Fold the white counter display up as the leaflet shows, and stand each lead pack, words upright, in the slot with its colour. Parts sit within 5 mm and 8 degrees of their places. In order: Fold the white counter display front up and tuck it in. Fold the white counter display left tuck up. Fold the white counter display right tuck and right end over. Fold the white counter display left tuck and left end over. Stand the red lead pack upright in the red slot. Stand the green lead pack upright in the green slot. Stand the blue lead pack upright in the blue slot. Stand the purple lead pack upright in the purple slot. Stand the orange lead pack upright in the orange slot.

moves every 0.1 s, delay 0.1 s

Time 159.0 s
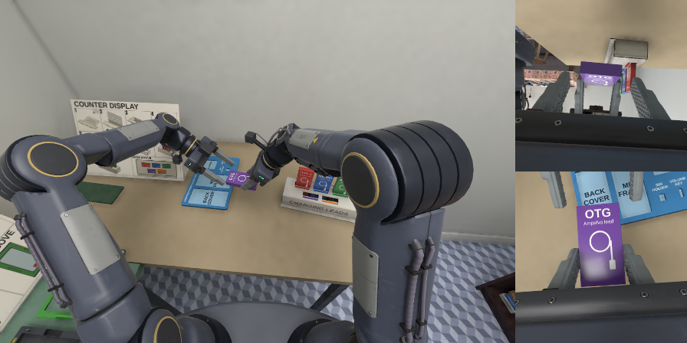C548 R491632361445582515526500597052e538542287 L479629364576561479526500597076e415563307 E502547

L510506496
L507505497
hold
L501500499
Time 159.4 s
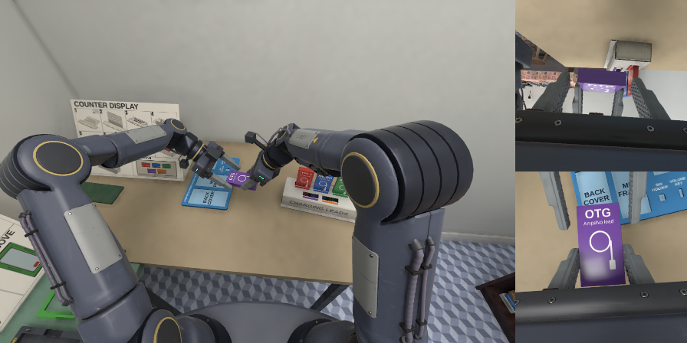C548 R491632361445582515526500597052e538542287 L483632363576561479526500597076e416563308 E502547

hold
hold
L501499499500500500495
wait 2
L500500499500500500495
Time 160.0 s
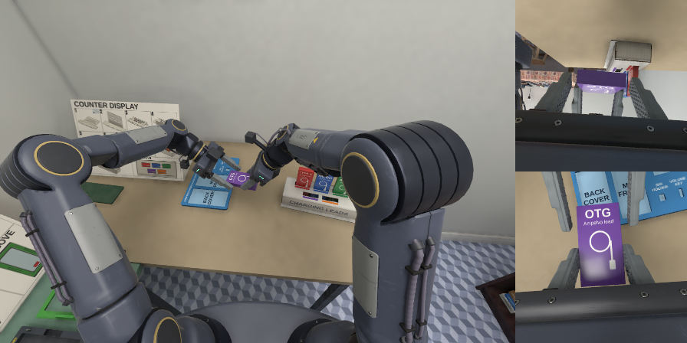C548 R491632361445582515526500597052e538542287 L483632363576561479526500597071e416563308 E502547

hold
L501499499500500500495
L501499499
L501499499500500500495
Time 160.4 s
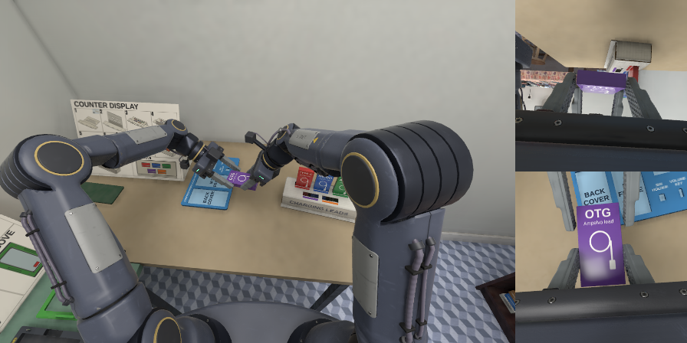C548 R491632361445582515526500597052e538542287 L483632363576561479526500597062e416563308 E502547

hold
L500499499500500500495
hold
L500499499501500500495
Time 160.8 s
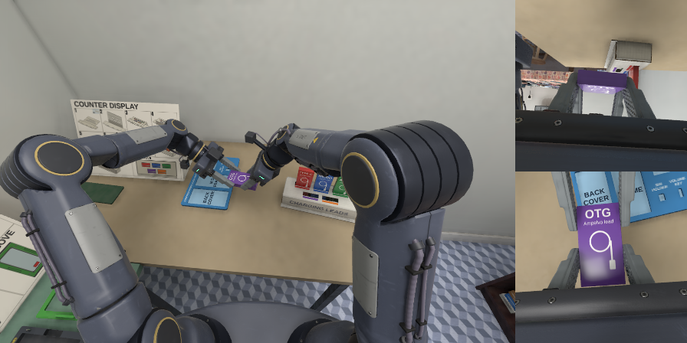C548 R491632361445582515526500596052e538542287 L483632363576561479526501596053e416563308 E502547

hold
L501499499500500500495
hold
L501500499500500500504
hold
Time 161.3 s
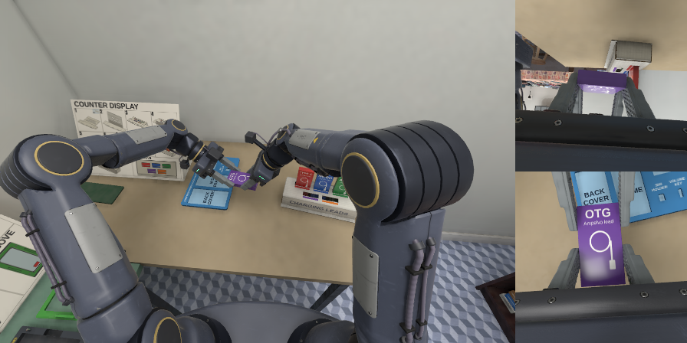C548 R491632361445582515526500596052e538542287 L483632363576561479526500597052e416563308 E502547

hold
hold
R501499499500500500524
hold
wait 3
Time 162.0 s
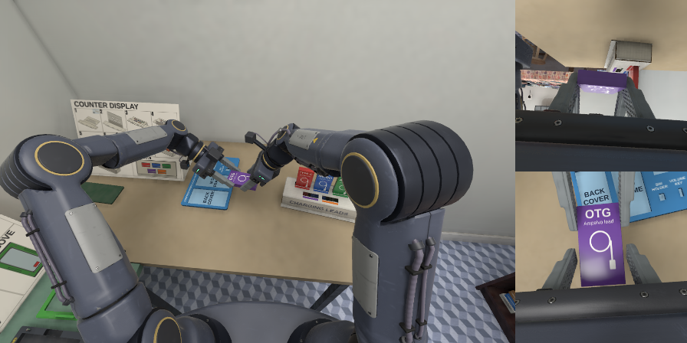C548 R491632361446583515526500596075e538542287 L483632363576561479526500597052e416563308 E502547

hold
R502497498
R505492498
R509486497
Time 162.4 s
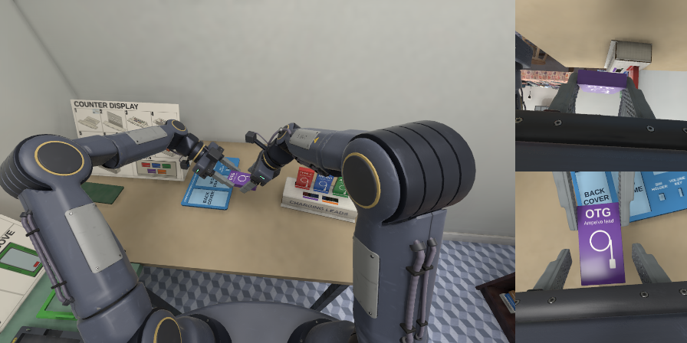C548 R492631360446583515526500596076e539541286 L483632363576561479526500596052e416563308 E502547

R513481496
R511484495
R506491497
hold
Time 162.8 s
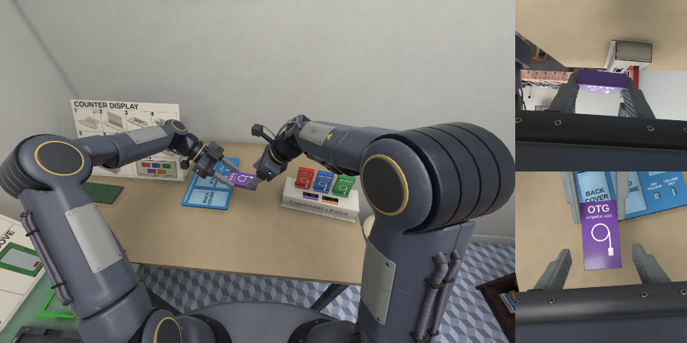C547 R496625359446583515526500596076e542539283 L483632363576561479526500596052e416563308 E502547

hold
R500500499
hold
hold
R500500499
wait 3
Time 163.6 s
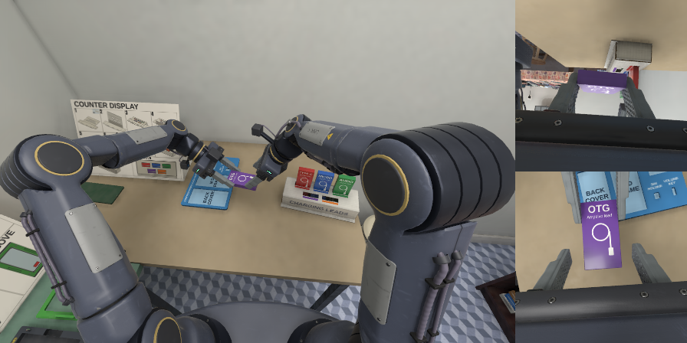C548 R496625359446583515526500596076e542539283 L483632363576561479526500597052e416563308 E502547

R516491494501500503500
R531484489501500505500 L501498498502500500500
R539485488501501506500 L508495492507502501500
R537490491502500506500 L515493487513504502500
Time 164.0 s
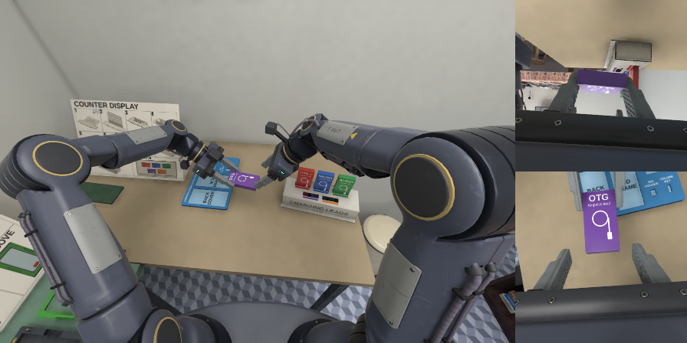C548 R506620356441579516527500596076e551536278 L484632362576562481527496596052e416561306 E502547

R537493493502500505500 L518493488516505503500
R538495494501500505500 L519494491516505503500
R537497494501500505500 L518496494515505503500
R537498494502500506500 L518497495516506503500
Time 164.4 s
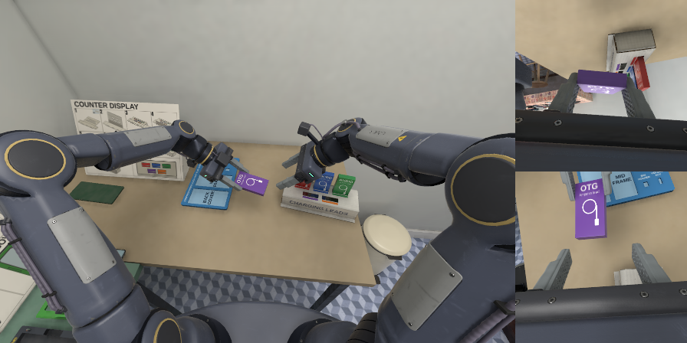C547 R523618354435573518527500596076e562536275 L492630358572569491535476590052e418555300 E502547

R537498494502500506500 L518497496516506503500
R536499494501500505500 L517497497515506504500
R537500495501500505500 L518498498515506505500
R537500495502500505500e508504506 L518498498515506505500
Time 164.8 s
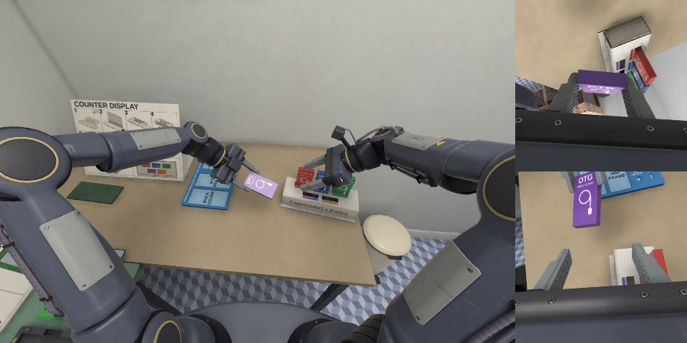C547 R539618352429567520527500596076e569537275 L500629357567574501545458579052e421551298 E502547

R536501495502500505500 L518498498514506505500
R536501495501500506500 L517498499514506505500
R536502496501500506500 L517499500514507506500
R536503496501500505500 L517499500514507507500
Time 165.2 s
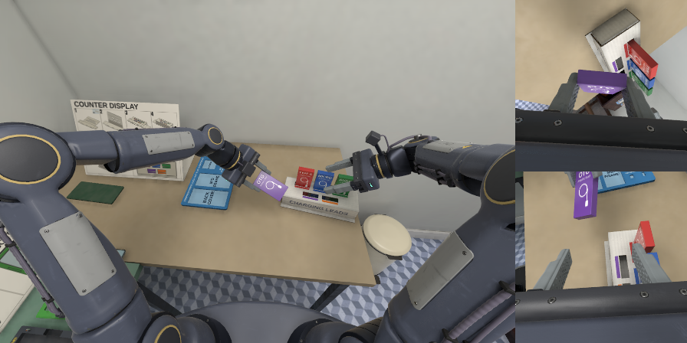C547 R555619350423560521527500596076e572539278 L507628357561578511556447563052e426548297 E502547

R536503496502500505500 L517499500514507507500
R535502496502500505500 L517498500513507507500
R536503496501500505500 L517498500513507507500
R536503496501500505500 L517499501513507508500
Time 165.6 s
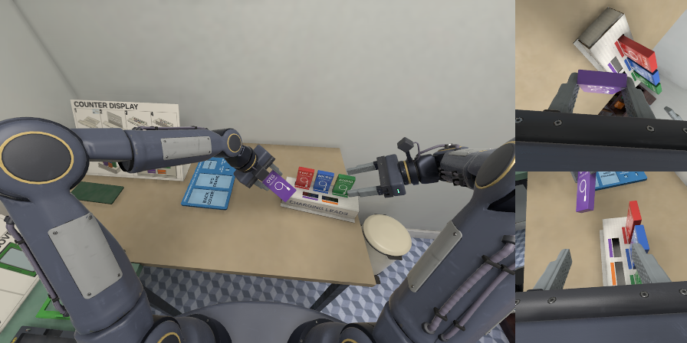C547 R571620349419554523527500596076e578544285 L515628358554581521568443545052e433546296 E502547

R537503496502501506500 L517499501513507508500
R536503497502501506500 L517499501512507508500
R536502497502500505500e518521520 L517499501512508509500
R535502497501500505500e519522517 L517499502512507509500
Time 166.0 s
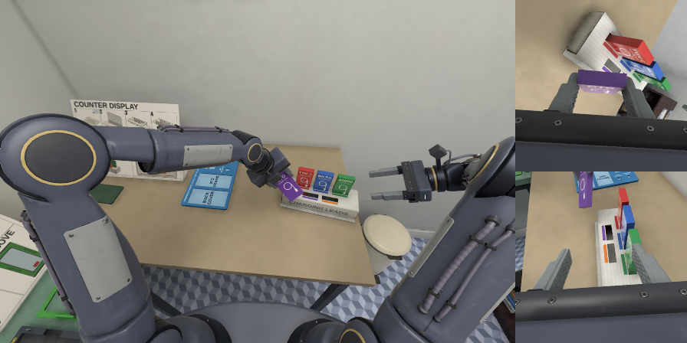C547 R587622347415546525528500596076e585552293 L523628359546583531580446526052e443543295 E502547

R535502497501500505500e526522509 L516499502512507510500
R533502496502500505500e530521502 L516499501511508510500
R521501497e521514499 L517499501511508510500
L516499502511507511500
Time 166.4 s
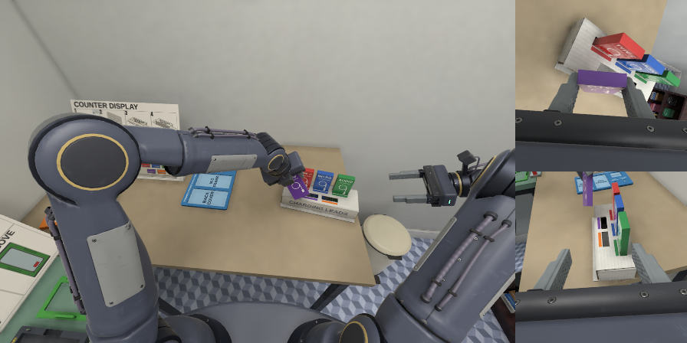C547 R601623346412539525528500596076e595560294 L531628360538583540589456507052e454542293 E502547

R498499499500500500500 L515499502510507511500
L516498503510507511500
L517499502510508512500
L516499501509507512500e523504499
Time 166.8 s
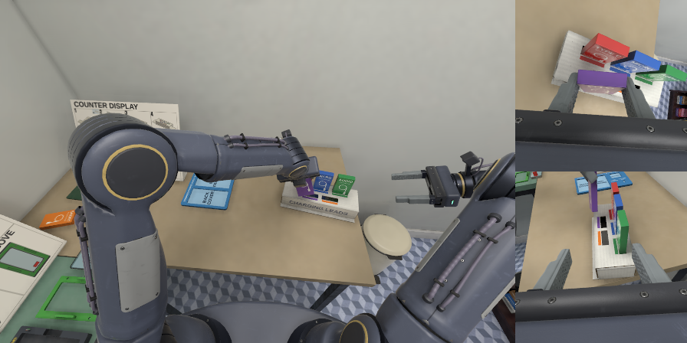C547 R601623346412539525528500596076e596560294 L538628361528582549596473491052e466542291 E502547

L515499502509507511500
L515499502509507511500
L516498501508507513500
L516499501507507512500
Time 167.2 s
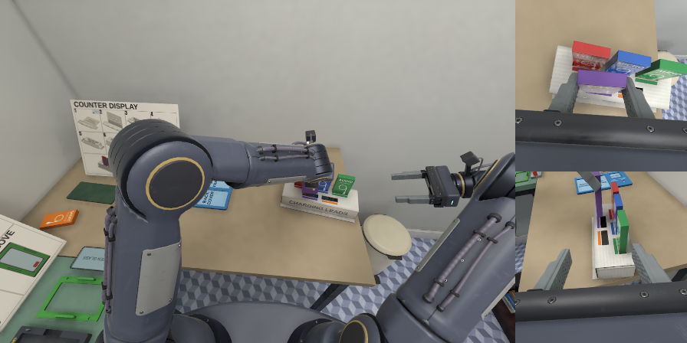C547 R601623346412539525528500596076e596560294 L545628362519580557597493478052e476545291 E502547

L509504501505504507500
L502509500
L499510499
L499509499
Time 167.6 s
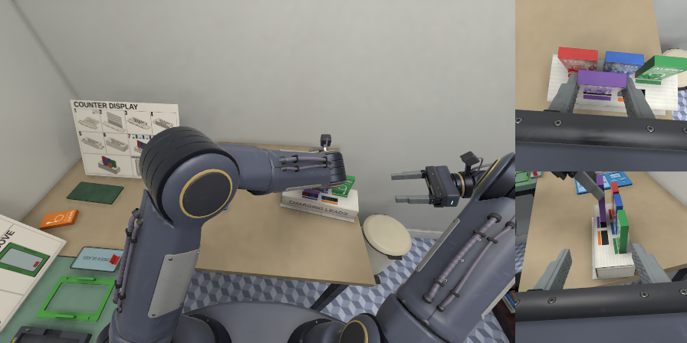C547 R600623346412539525528500596076e596560294 L548631363516579560597500475052e481547291 E502547

L499506499
L498504499
hold
L499500499
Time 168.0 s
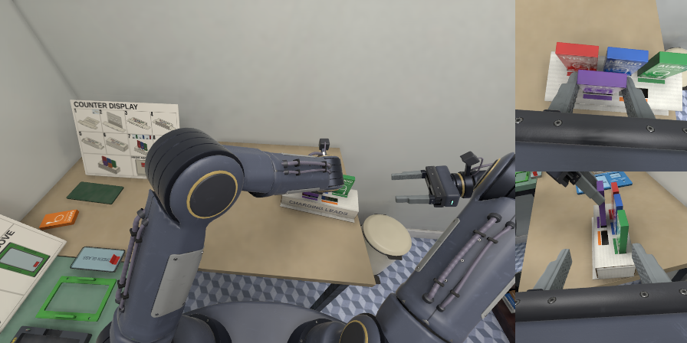C547 R601623346412539525528500596076e596560294 L548634363516579560597500475052e482547291 E502547

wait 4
R499498500 L498498499
R498498500
hold
hold
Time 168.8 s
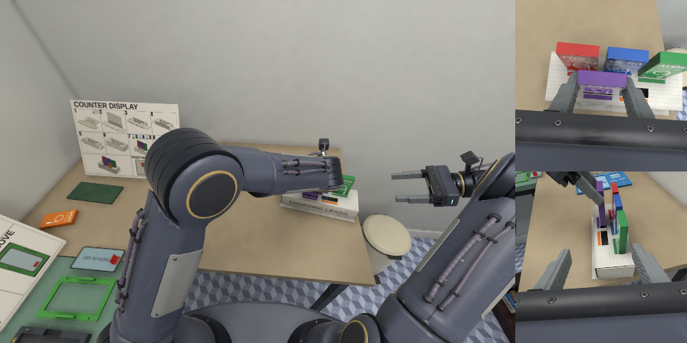C547 R600623347412539525528500596076e595559294 L548633363516579560597500475052e482547291 E502547

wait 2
L499500500
L499502500
L499502500
L499502499
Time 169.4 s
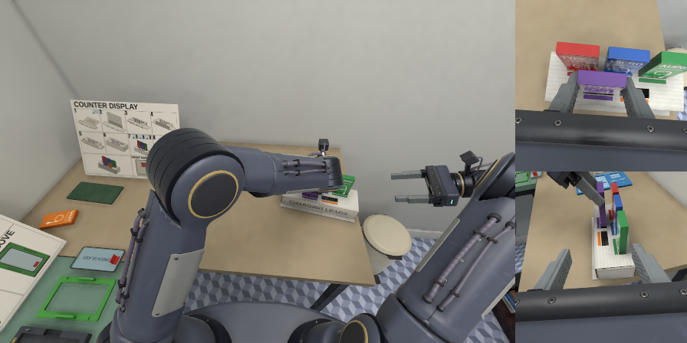C547 R600623347412539525528500596076e595559294 L548634363516579560597500475052e482547291 E502547

L499503499
L499504499
hold
L499502499
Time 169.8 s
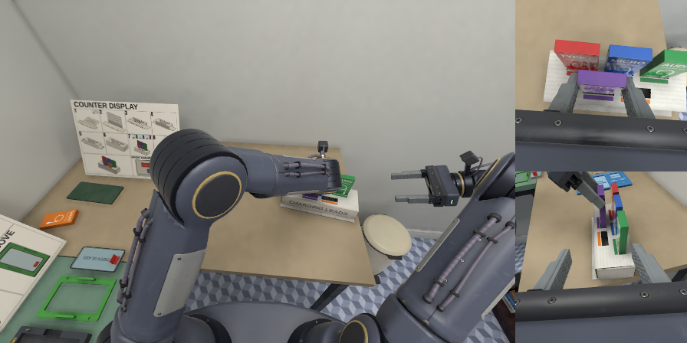C547 R600623347412539525528500596076e595559294 L548636363516579560597500475052e483548291 E502547

L499503499
L499504499
L499504499
L499504499
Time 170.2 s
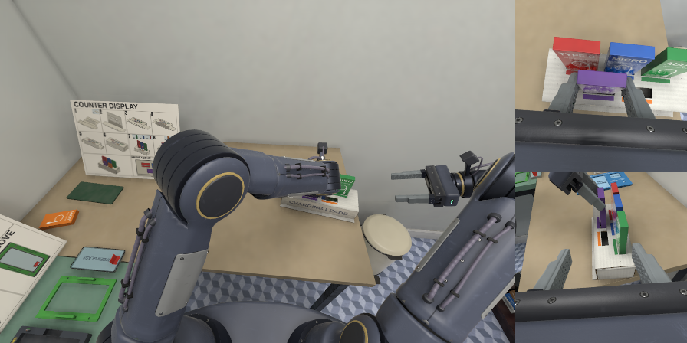C547 R600623347412539525528500596076e595559294 L548638363516579560597500475052e484548291 E502547

L499505499
L499505499
L499504499
L499504499
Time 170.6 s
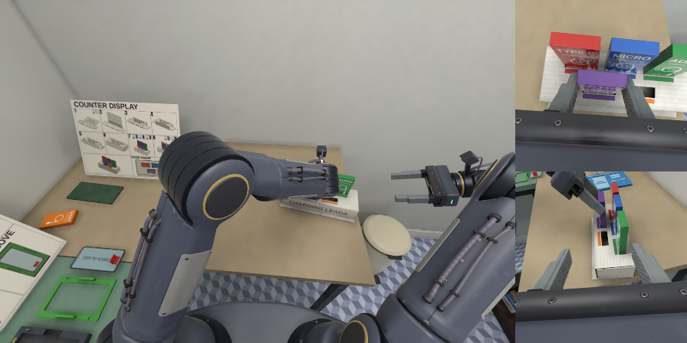C547 R600623347412539525528500596076e595559294 L548640363516579560597500475052e485549291 E502547

L499505499
L499505499
L499504499
L499504499
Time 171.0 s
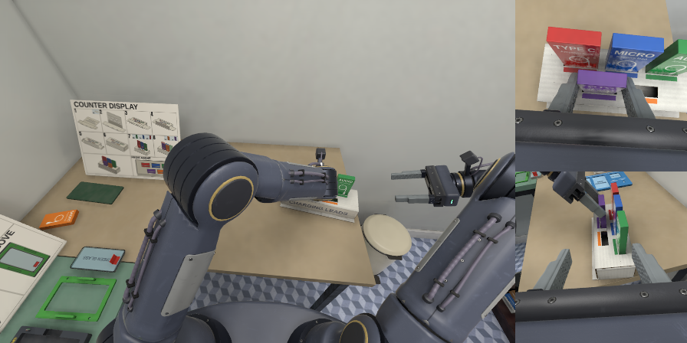C547 R600623347412539525528500596076e595559294 L548643363516579560597500475052e486550292 E502547

L499505499
L499505499
L499505499
L499504499
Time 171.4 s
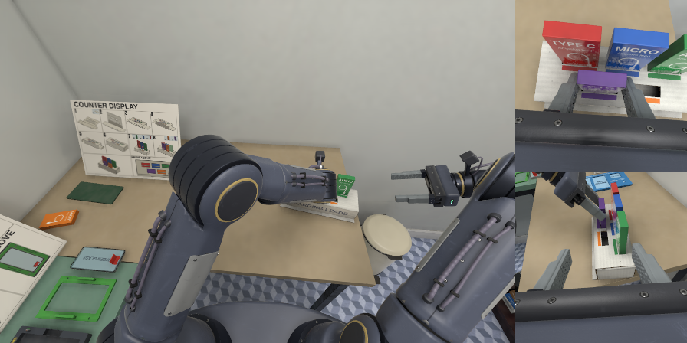C547 R600623347412539525528500596076e595559294 L548645363516579560597500475052e488551292 E502547

L499504498
L499503498
L499502499
L499501499
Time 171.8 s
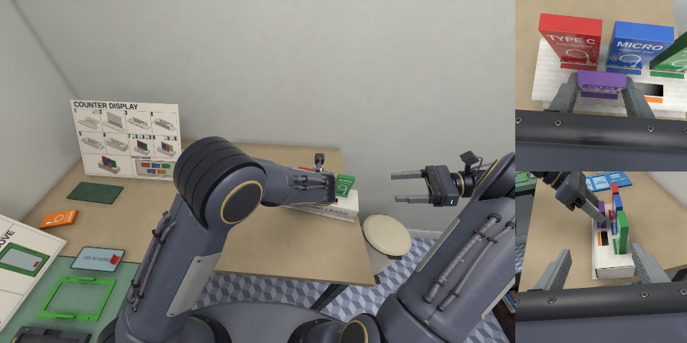C547 R600623347412539525528500596076e595559294 L548647363516579560597500475052e489551292 E502547

L499501499
L499501499
L499501499
L499501499
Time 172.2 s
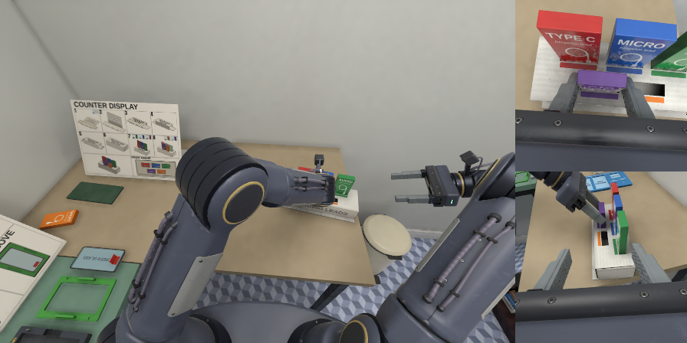C547 R600623347412539525528500596076e595559294 L548648363516579560597500475052e489552292 E502547

L499502499
hold
L499499500
hold
hold
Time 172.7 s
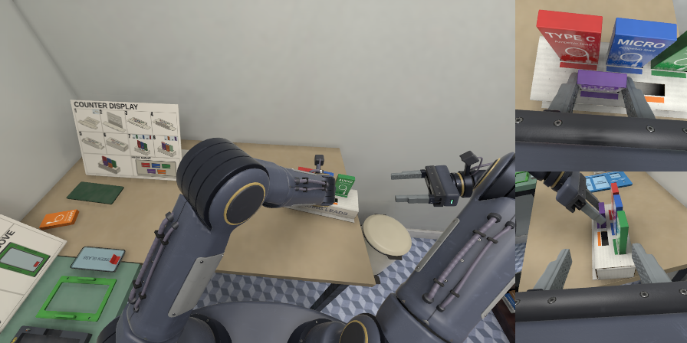C547 R600623347412539525528500596076e595560294 L548648363516579560597500475052e489552292 E502547

hold
hold
hold
L499499499500500500514
L499499499500500500510
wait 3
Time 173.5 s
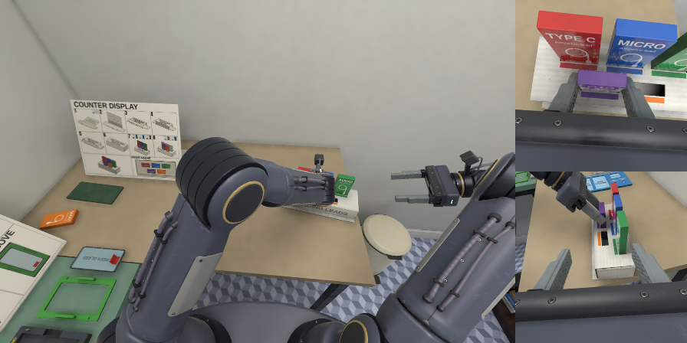C547 R600623347412539525528500596076e595559294 L548648363516579559597500475061e489552292 E502547

hold
L498498498
L498495495
L498491492
L497487490
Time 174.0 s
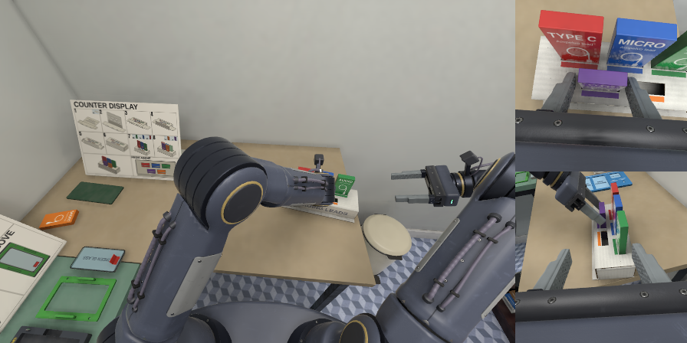C547 R600623347412539525528500596076e595559294 L547646362516579560597500475062e488550290 E502547

L496483487
L495479484
L495483487
L497492493
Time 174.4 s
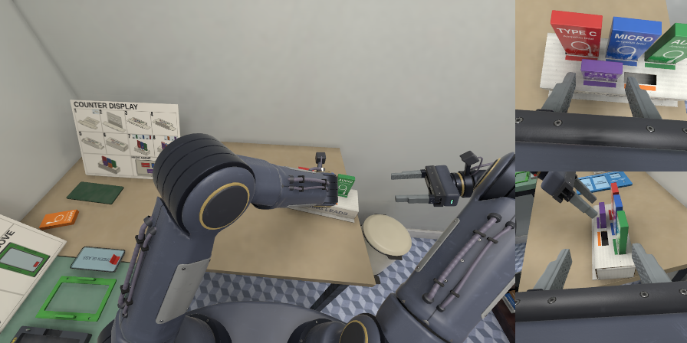C547 R600623347412539525528500596076e595559294 L546639356516579560597500475062e483546286 E502547

L499498498
hold
hold
L479491493499502505513
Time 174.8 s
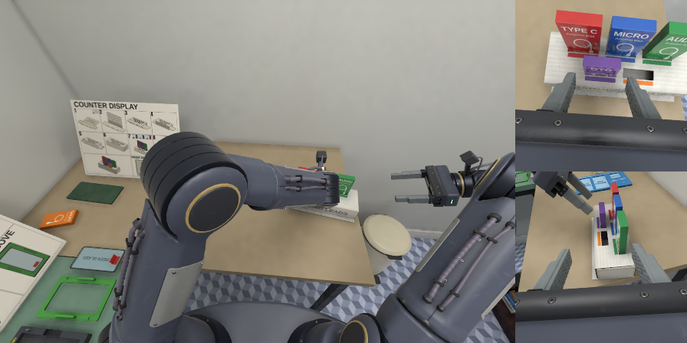C547 R600623347412539525528500596076e595559294 L545638356516579559597500475062e483545286 E502547

L459483487497504510500
L451484487496504512500
L452491490496504513500
L452495493496504513500
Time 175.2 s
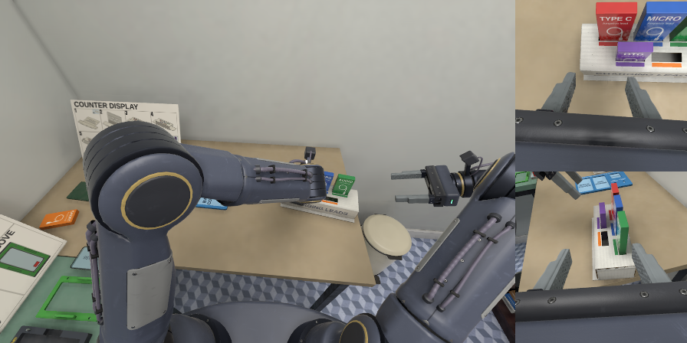C547 R600622347412539525528500596076e596559294 L527632351506583555594514469072e469539284 E502547

L452496494495504512500
L452497495495504512500
L452498495495504512500
L453499496495504511500
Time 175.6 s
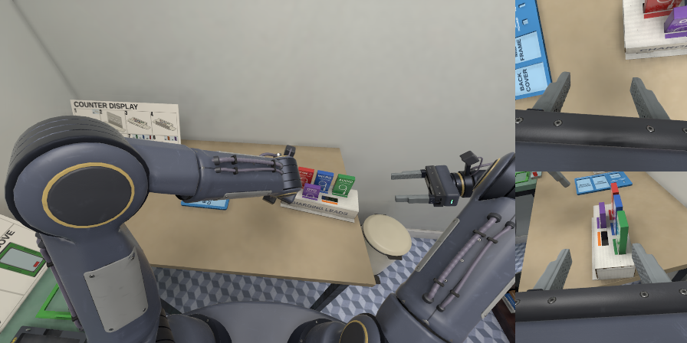C547 R600623347412539525528500596076e596560294 L507631349494587549588528461075e457537282 E502547

L452500496494504512500
L453500497494504512500
L452500498494504511500
L453500498494504510500
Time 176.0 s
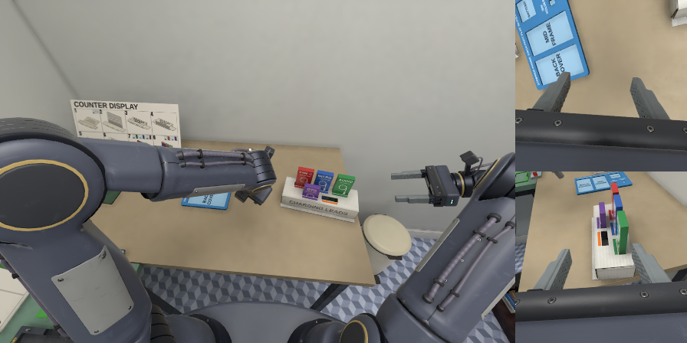C547 R600623347412539525528500596076e596560294 L486631348482589542579538452075e448536280 E502547

L452500498493505511500
L453500499493505511500
L453500499493504510500
L452501499492504510500
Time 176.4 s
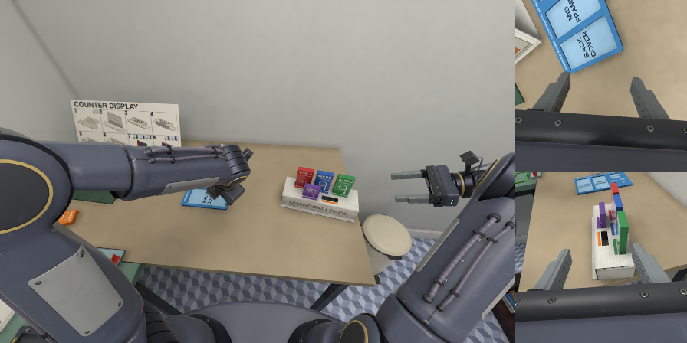C547 R601623347412539525528500596076e596560294 L466632348471589534569544442075e441536278 E502547

L454502499492505510500
L454502499492505509500
L453502499492504509500
L453503500492504509500
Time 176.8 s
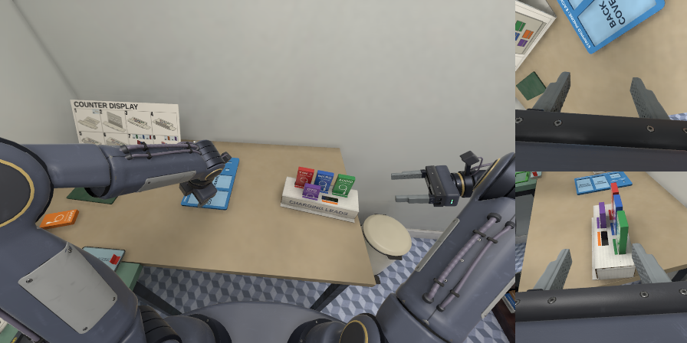C547 R601623347412539525528500596076e596560295 L445633348460588525558545432075e436536277 E502547

L454503500492504509500
L453503500491504509500
L453503500491504509500
L454503500491504509500
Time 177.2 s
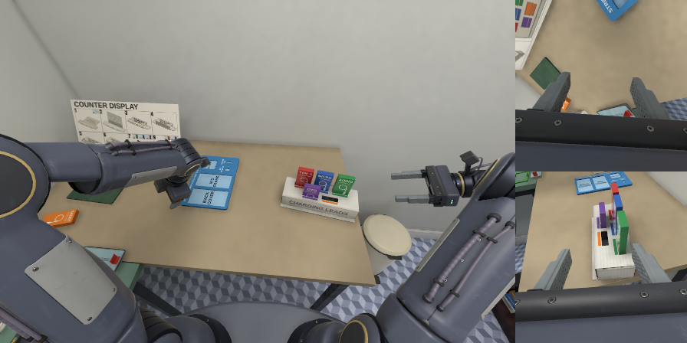C547 R601623347412539525528500596076e596560294 L425634348450585516547542422075e434538279 E502547

L454504500491504508500
L452504501490504508500
L454504500490504508500
L454504500490504507500
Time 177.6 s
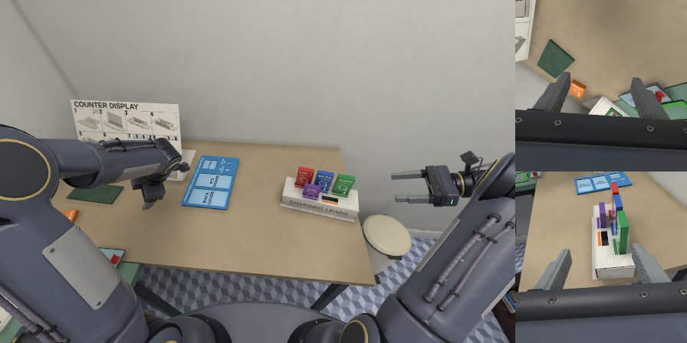C547 R601622347412539525528500596076e596560294 L405636348441580507537535414075e432540284 E502547

L453503501490504507500
L455503500490504507500
L455503500490503507500
L454503500489503507500
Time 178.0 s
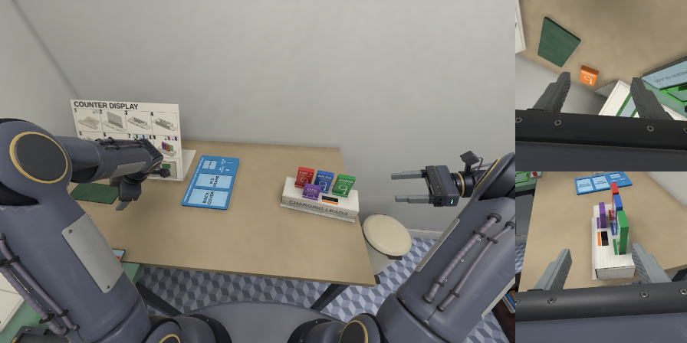C547 R601622347412539525528500596076e596560294 L385638349433574498529524407075e430544291 E502547

L455503500489503506500
L453503500489503506500
L453503500489503506500
L453503501488503506500
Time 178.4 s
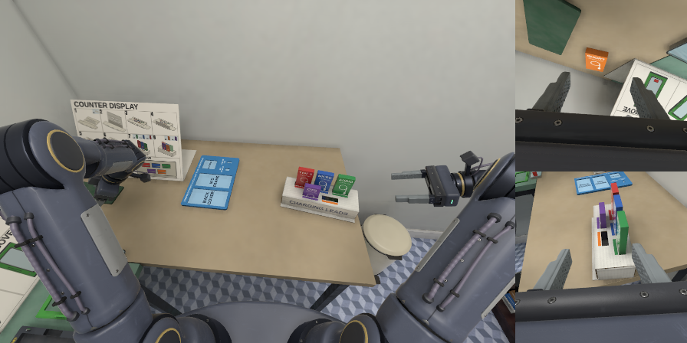C547 R601622347412539525528500596076e596560294 L365640349426567488524509403075e426550299 E502547

L456505501489502505500
L462517498493501503500
L467529494
L473532493
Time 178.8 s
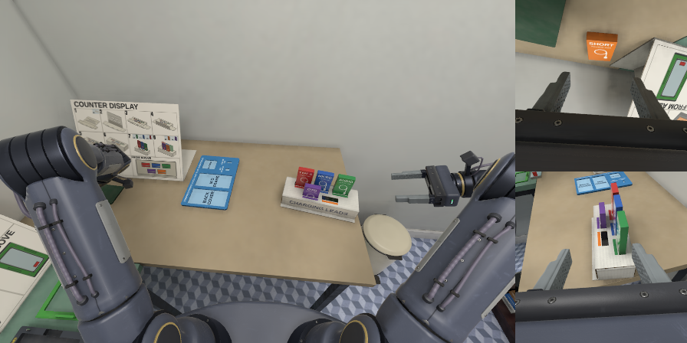C548 R601622347412539525528500596076e596560294 L348647349423562482522499402075e421559307 E502547

L478527494
L488515497501501500500
hold
L501500499
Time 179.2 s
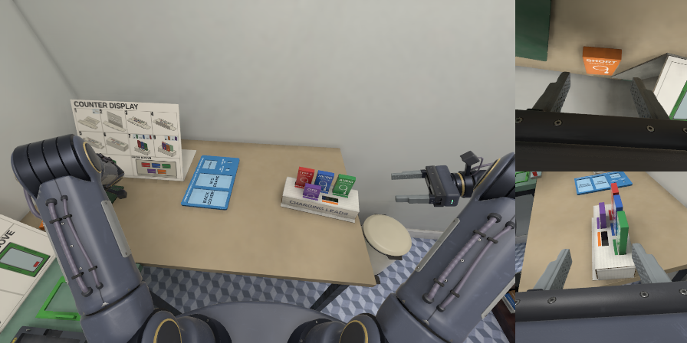C547 R601622347412540525528500596076e596560294 L342655347423562483521500402075e418564310 E502547

hold
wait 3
L501500499
hold
hold
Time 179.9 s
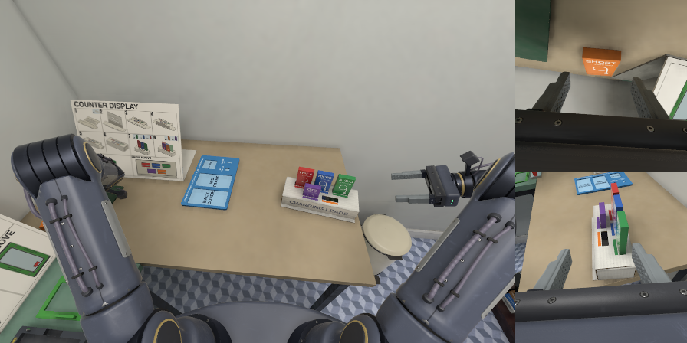C547 R601622347412539525528500596076e596560294 L342655347423562483521500402075e418564310 E502547

hold
L495506498
L489513497
L487516497
L488514497
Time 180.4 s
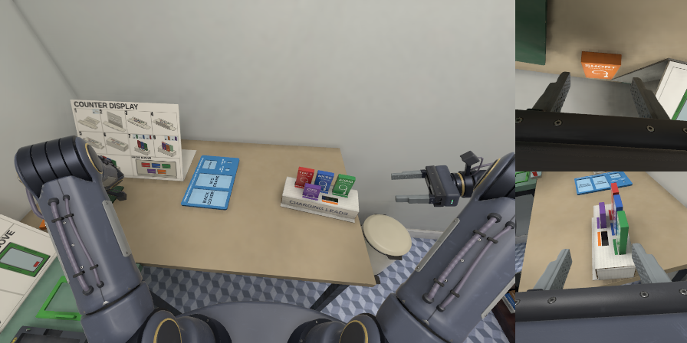C547 R601622347412539525528500596076e596560294 L339659347423562483521500402075e416568312 E502547

L490511497
L492509497
L494506498
L496504499
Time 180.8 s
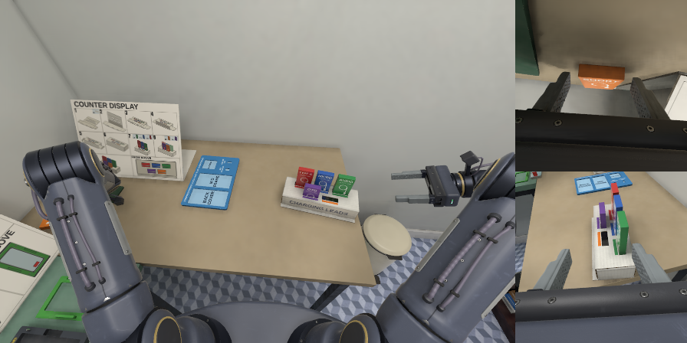C547 R601622347412540525528500596076e596560294 L335664346423562483521500402075e414571314 E502547

hold
hold
hold
L500499499500499500495
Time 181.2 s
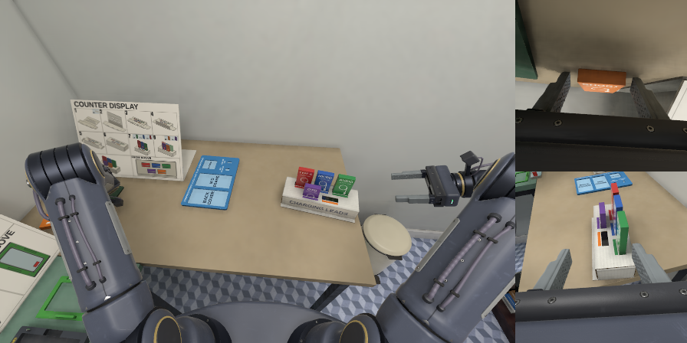C547 R601622347412539525528500596076e596560294 L334665346423562483521500402075e414572314 E502547

hold
hold
L500500499500500500495
hold
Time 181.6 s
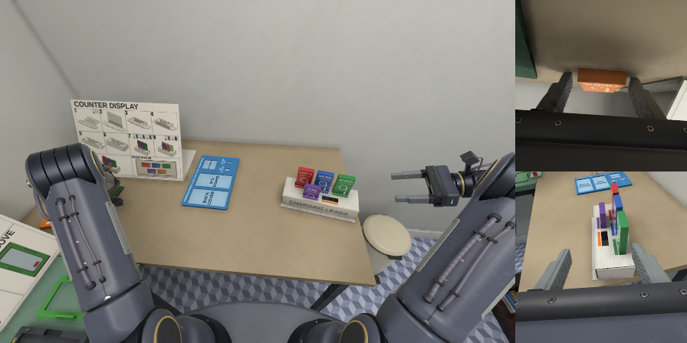C547 R601622347412539525528500596076e596560294 L334665346423562482522500402065e414572314 E502547

L500500499500500500495
hold
L500499499500500500495
hold
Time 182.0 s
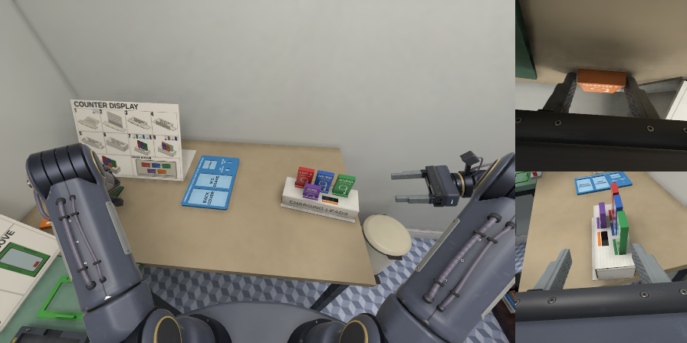C547 R601622347412539525528500596076e596560294 L334665346423562482522499402055e414572314 E502547

L500499499500500500495
hold
L500500499501500500495
hold
